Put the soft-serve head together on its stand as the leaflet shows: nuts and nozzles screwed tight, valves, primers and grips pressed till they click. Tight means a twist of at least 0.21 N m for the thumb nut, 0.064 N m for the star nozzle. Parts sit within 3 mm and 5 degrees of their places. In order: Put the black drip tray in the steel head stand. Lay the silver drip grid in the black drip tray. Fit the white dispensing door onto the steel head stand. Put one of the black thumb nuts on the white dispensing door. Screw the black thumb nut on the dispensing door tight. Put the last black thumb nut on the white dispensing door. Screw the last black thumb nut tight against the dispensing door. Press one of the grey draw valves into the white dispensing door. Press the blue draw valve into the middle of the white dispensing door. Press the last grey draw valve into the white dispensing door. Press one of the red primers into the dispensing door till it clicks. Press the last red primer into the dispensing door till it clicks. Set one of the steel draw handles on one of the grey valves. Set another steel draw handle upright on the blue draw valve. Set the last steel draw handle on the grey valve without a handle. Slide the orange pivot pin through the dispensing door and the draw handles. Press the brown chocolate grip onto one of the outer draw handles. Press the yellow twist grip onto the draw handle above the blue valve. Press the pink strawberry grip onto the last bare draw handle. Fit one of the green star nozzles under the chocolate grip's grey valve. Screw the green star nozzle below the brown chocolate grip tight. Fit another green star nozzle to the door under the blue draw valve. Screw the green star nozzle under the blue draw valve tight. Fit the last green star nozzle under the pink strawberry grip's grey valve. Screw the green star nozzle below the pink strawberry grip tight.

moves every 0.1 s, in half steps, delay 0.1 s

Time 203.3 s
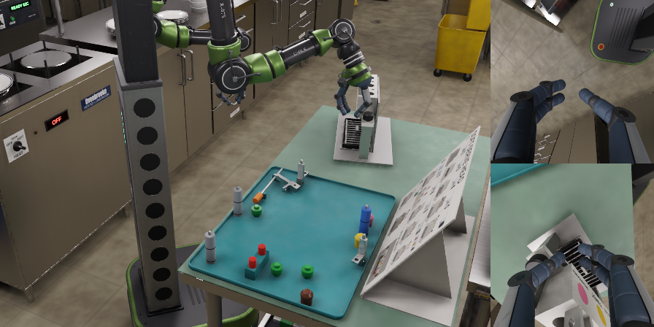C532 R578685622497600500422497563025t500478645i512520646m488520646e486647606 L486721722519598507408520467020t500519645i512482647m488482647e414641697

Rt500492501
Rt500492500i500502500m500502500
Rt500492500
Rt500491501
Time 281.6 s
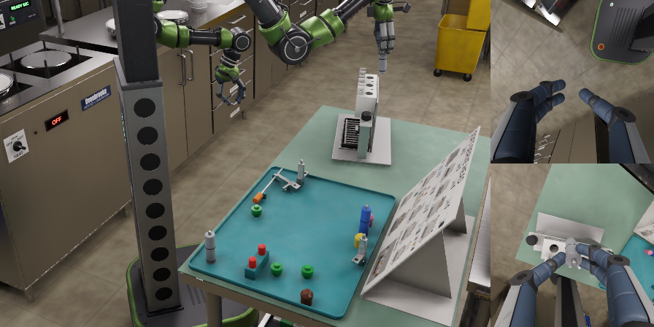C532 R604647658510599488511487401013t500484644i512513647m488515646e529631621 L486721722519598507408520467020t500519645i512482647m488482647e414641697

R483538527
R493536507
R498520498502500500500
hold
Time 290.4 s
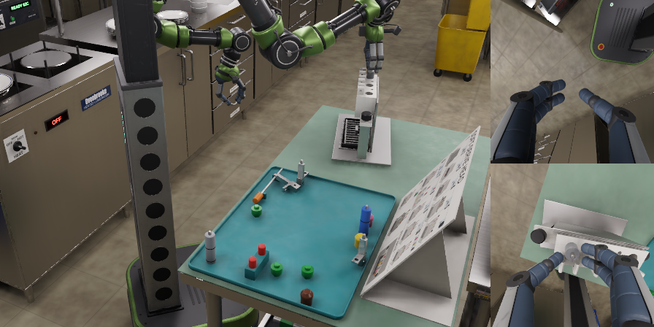C532 R600665664504600492510492401027t500478645i512522646m488522647e523635621 L486721722519598507408520467020t500519645i512482647m488482647e414641697

R503456405500520502500
R503472391500524502500
R506486385500526500500
R505498383498526500500
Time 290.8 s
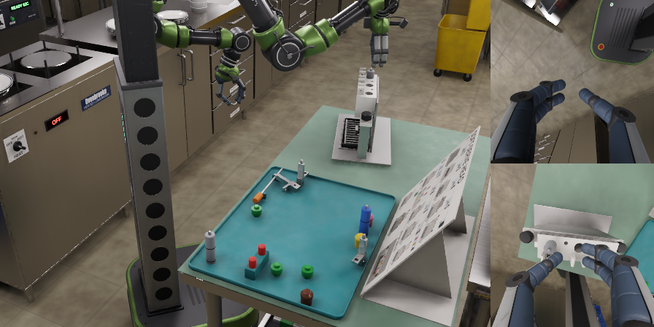C532 R600656651503600492500492400028t500477645i512522646m488522647e523635616 L486721723519598507408520467020t500519645i512482647m488482647e414641697

R506512389498524500500
R504520397498522500500
R505532418500518500500
R502538443500512500500
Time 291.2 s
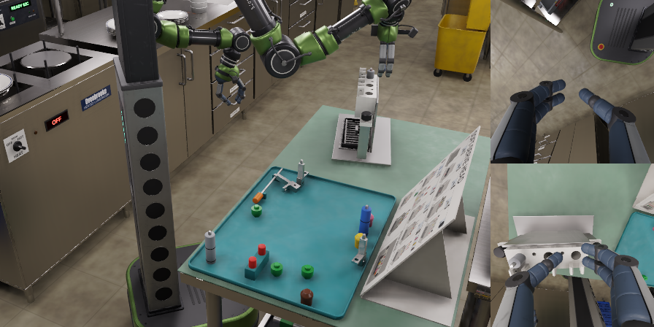C532 R602658632502600492486492401028t500477645i512522646m488522647e521637609 L486721722519598507408520467020t500519645i512482647m488482647e414641697

R499534469
R499520486498502500500
hold
R498500500
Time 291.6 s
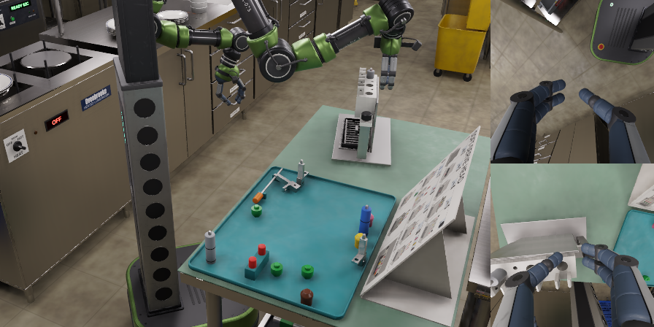C532 R602663625501600492480492402028t500477645i512522646m488522647e519639606 L486721722519598507408520467020t500519645i512482647m488482647e414641697

hold
hold
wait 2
B498497495
B494490481
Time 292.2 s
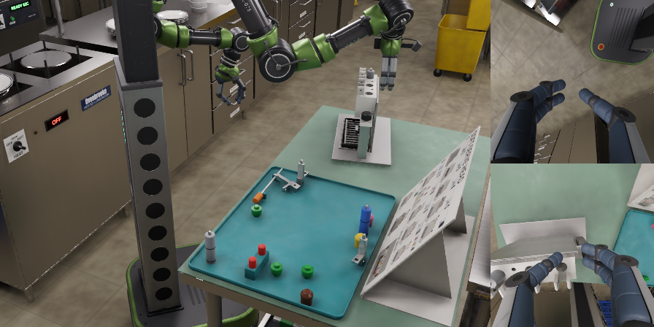C532 R602664625501600491480491402028t500477645i512522646m488522647e519639606 L487721722519598507408520467020t500519645i512482647m488482647e414641697

B488482463
B482475448
B478470439
B477468437
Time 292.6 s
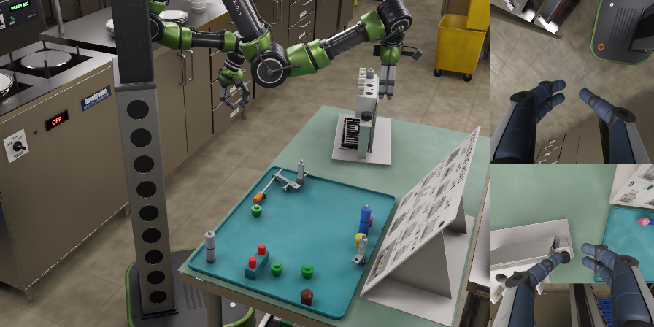C532 R597664603500600490471491405028t500477645i512522646m488522647e511639591 L491722711519598504405519476020t500519645i512482647m488482647e415641692

B479470441
B483476451
B489484466
B495493484
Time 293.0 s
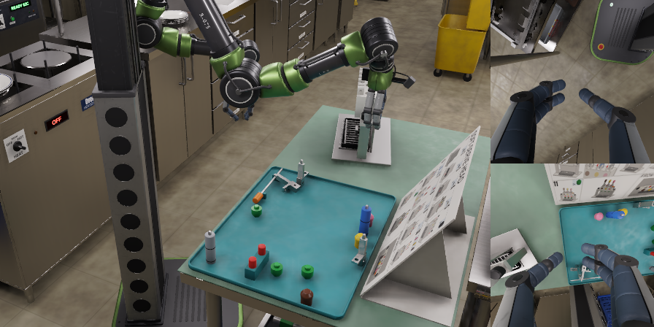C532 R580664560499600492455492411028t500477645i512522646m488522647e495639566 L494721685520598502402520493020t500519645i512482647m488482647e418641682

hold
hold
hold
hold
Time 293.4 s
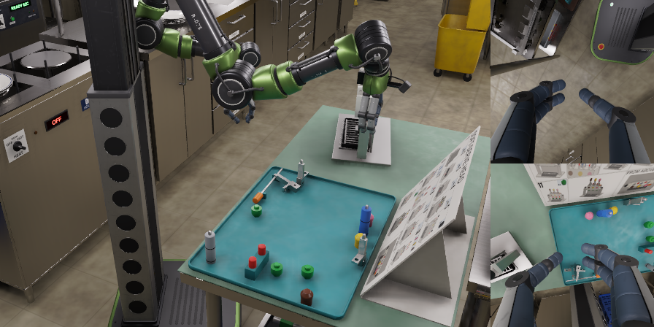C532 R578663557499600491453491412028t500477645i512522646m488522647e492639563 L496722684520598501402520496020t500519645i512482647m488482647e419641680

hold
hold
hold
hold
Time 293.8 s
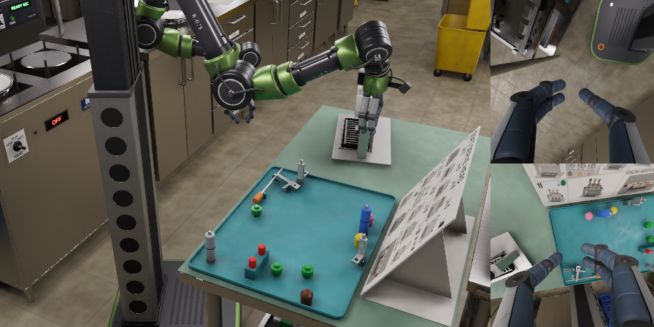C532 R577664555499600491452492412028t500477645i512522646m488522647e492639563 L495721683520598501402520496020t500519645i512482647m488482647e418641681

hold
R496508489500504500500t500495500i500505500m500505500
R493518470500508500500
R489534447502516500500
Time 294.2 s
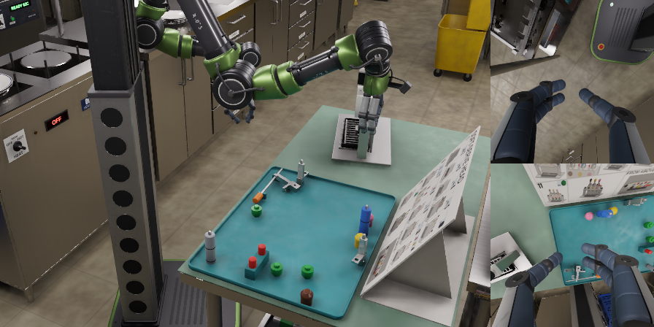C532 R578664555499600491452491413029t500476645i512522646m488523647e492639563 L496721683520598501402520496020t500519645i512482647m488482647e418641681

R490546431502524498500
R488558421504532499500
R487566412502538498500
R486572410502540498500
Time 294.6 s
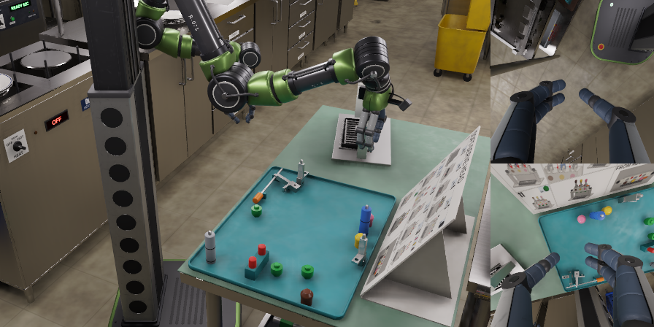C532 R576671545498600493442493419038t500472645i512526646m488527647e489640560 L495721683520598501402520496020t500519645i512482647m488482647e418641681

R486574410502540498500
R487574416502538498500
R487572425502534498500
R490564443500524498500
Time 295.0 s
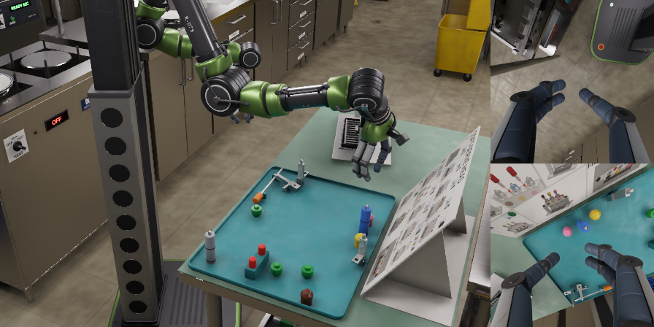C532 R575684530496600496424495435038t500472645i512527646m488527647e486640556 L495721683520598501402520496020t500519645i512482647m488482647e418641681

R492552464500514498500
R495532483
hold
R498504500
